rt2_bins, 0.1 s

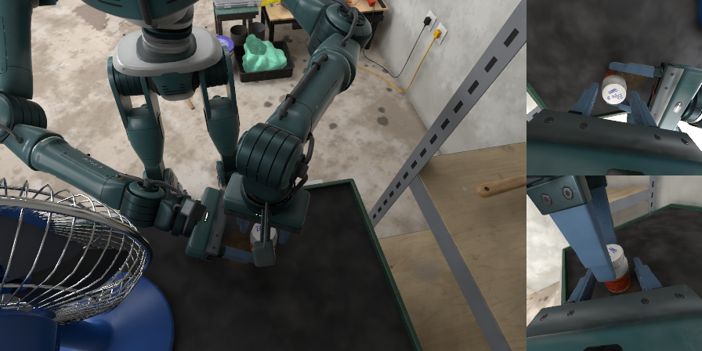R 589 149 994, 34 89 -31, 94 -35 0, 64. L 589 150 1032, 0 0 -100, -46 -89 0, 55. Camera 787 93 1531, -51 13 -85, 20 98 3

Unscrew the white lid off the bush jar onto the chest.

0 128 129 128 128 128 128 181 128 128 128 128 128 128 197
